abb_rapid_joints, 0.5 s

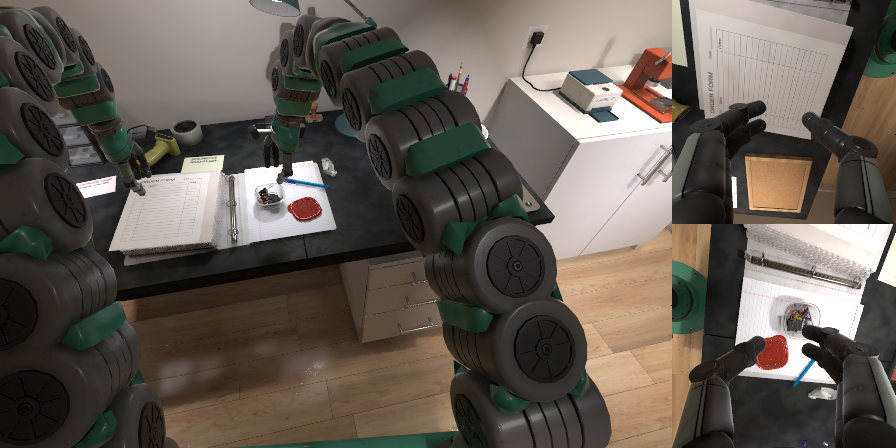R joints -10 18 -6 11 23 25 -8, 727 97 162, 3 29 -96, 92 37 14, 39, tips 0 -29 145, 12 27 146, -12 28 147. L joints 11 15 5 14 -5 26 -6, 694 410 172, 3 -4 -100, -98 -21 -2, 40, tips 0 29 146, 12 -28 146, -12 -28 147. Camera 28 -5 739, 66 -4 -75, -6 -100 0
T_ROB_R: MoveAbsJ [-9.6,18.1,-6.0,11.1,22.9,24.8,-8.2], vmax, fine, tool0;
T_ROB_R: g_MoveTo 39.4;
T_ROB_R: Set_thumb [0.0,-28.9,145.2];
T_ROB_R: Set_index [11.5,27.5,146.1];
T_ROB_R: Set_middle [-11.5,27.7,146.5];
T_ROB_L: MoveAbsJ [11.5,15.4,5.1,13.9,-4.6,25.5,-5.6], vmax, fine, tool0;
T_ROB_L: g_MoveTo 39.6;
T_ROB_L: Set_thumb [0.0,28.9,145.7];
T_ROB_L: Set_index [11.5,-27.7,146.4];
T_ROB_L: Set_middle [-11.5,-27.9,146.7];

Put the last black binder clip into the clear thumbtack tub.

T_ROB_R: MoveAbsJ [-9.6,18.2,-6.0,11.0,22.7,25.1,-7.9], vmax, fine, tool0;
T_ROB_R: g_MoveTo 39.7;
T_ROB_R: Set_thumb [0.0,-28.6,145.2];
T_ROB_R: Set_index [11.5,27.1,145.6];
T_ROB_R: Set_middle [-11.5,27.4,146.4];
T_ROB_L: Set_thumb [0.0,28.7,145.6];
T_ROB_L: Set_index [11.5,-27.4,146.5];
T_ROB_L: Set_middle [-11.5,-28.6,146.6];
